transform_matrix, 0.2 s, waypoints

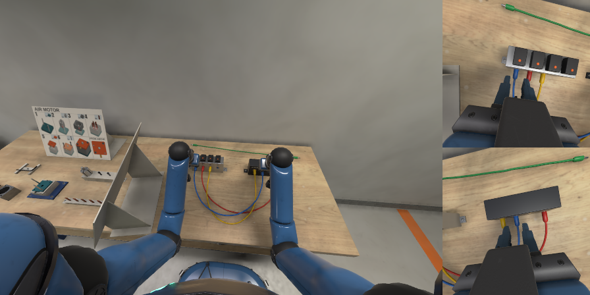R 556 -168 117, 43 0 -91, 1 -100 0, 27. L 554 191 115, 43 0 -90, 1 -100 0, 27. Base. Camera 109 7 723, 68 6 -73, 9 -100 0
right matrix: 0.905 0.006 0.425 0.556 0.005 -1.000 0.002 -0.168 0.425 0.001 -0.905 0.117; gripper: 0.027
left matrix: 0.905 0.008 0.426 0.554 0.008 -1.000 0.001 0.191 0.426 0.003 -0.905 0.115; gripper: 0.027
base: 0.000 0.000 0.000

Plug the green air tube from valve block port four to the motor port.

right matrix: 0.857 0.005 0.515 0.550 0.004 -1.000 0.004 -0.168 0.515 -0.002 -0.857 0.137
left matrix: 0.868 0.007 0.496 0.548 0.009 -1.000 -0.001 0.192 0.496 0.005 -0.868 0.135
